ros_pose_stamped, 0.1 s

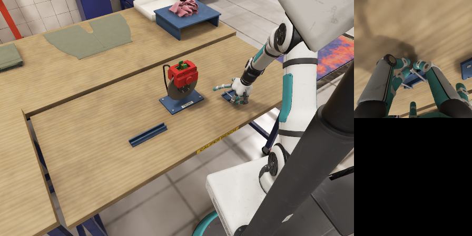R 615 -158 26, 26 9 -96, 92 27 28, 156, tips 0 -24 146, 13 -4 149, 69 94 130, -69 95 130, -13 -3 149. Base. Camera -167 412 892, 64 -20 -74, -32 -95 -2
pose: {position: {x: 0.6154, y: -0.1579, z: 0.0260}, orientation: {x: 0.591, y: 0.794, z: 0.116, w: 0.081}}
gripper: {position: 0.1560}
thumb: {thumb_x: 0.0000, thumb_y: -0.0244, thumb_z: 0.1463}
index: {index_x: 0.0129, index_y: -0.0036, index_z: 0.1486}
middle: {middle_x: 0.0686, middle_y: 0.0945, middle_z: 0.1296}
ring: {ring_x: -0.0685, ring_y: 0.0946, ring_z: 0.1297}
little: {little_x: -0.0133, little_y: -0.0034, little_z: 0.1485}
base: {forward: 0.0000, left: 0.0000, turn_left: 0.000}

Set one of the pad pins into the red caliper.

pose: {position: {x: 0.6155, y: -0.1579, z: 0.0259}, orientation: {x: 0.591, y: 0.794, z: 0.116, w: 0.081}}
gripper: {position: 0.1563}
thumb: {thumb_x: 0.0000, thumb_y: -0.0242, thumb_z: 0.1462}
index: {index_x: 0.0060, index_y: -0.0026, index_z: 0.1471}
middle: {middle_x: 0.0684, middle_y: 0.0943, middle_z: 0.1299}
ring: {ring_x: -0.0686, ring_y: 0.0949, ring_z: 0.1295}
little: {little_x: -0.0076, little_y: -0.0030, little_z: 0.1470}
